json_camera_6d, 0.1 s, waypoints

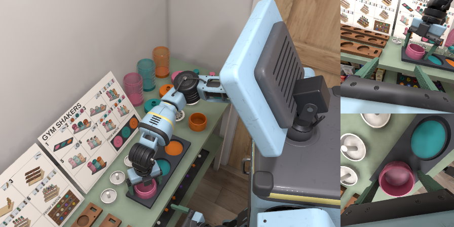R -96 283 1190, 0 68 74, 92 -30 27, 104. L -11 374 1077, -83 -13 55, 49 -65 58, 96. Base. Camera 1106, 0 -68 -74
{"right": {"position": [-0.096, 0.283, 1.190], "rotation": [-0.401, -0.674, 0.621, 0.916, -0.296, 0.271], "gripper": 0.104}, "left": {"position": [-0.011, 0.374, 1.077], "rotation": [-0.278, -0.750, -0.600, 0.488, -0.648, 0.585], "gripper": 0.096}, "base": [0.000, 0.000, 0.000]}

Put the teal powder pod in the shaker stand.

{"right": {"position": [-0.092, 0.243, 1.156], "rotation": [-0.406, -0.672, 0.619, 0.914, -0.300, 0.274], "gripper": 0.104}, "left": {"position": [-0.011, 0.373, 1.077], "rotation": [-0.278, -0.750, -0.600, 0.493, -0.648, 0.581], "gripper": 0.096}, "base": [0.000, 0.000, 0.000]}
